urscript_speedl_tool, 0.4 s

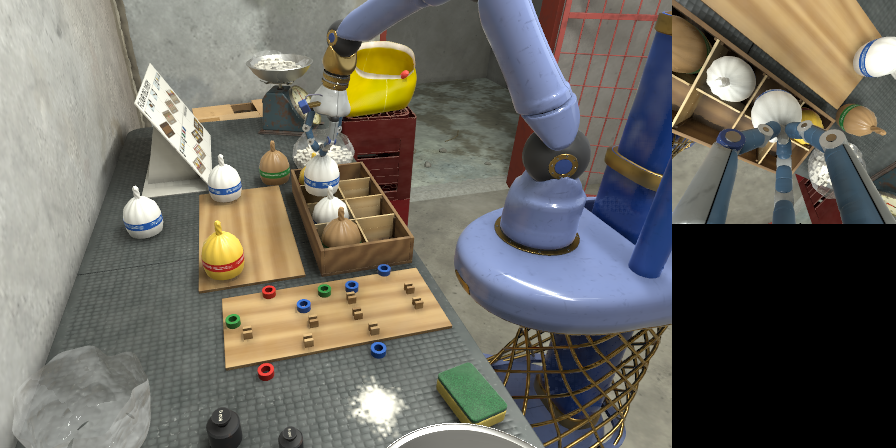R -39 442 1043, -22 98 4, -33 -11 94, 8, tips 0 -13 147, 9 5 146, -11 6 147. Base. Camera 632, -1 53 85, 100 1 0

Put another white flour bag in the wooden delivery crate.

speedl(in_tool([-0.001, -0.002, 0.024, 0.03, -0.04, 0.00]), a=5)
rq_move(255)
set_thumb([0.000, 0.000, 0.000])
set_index([0.000, 0.000, 0.000])
set_middle([0.000, 0.000, 0.000])
set_base([0.000, 0.000, 0.000])
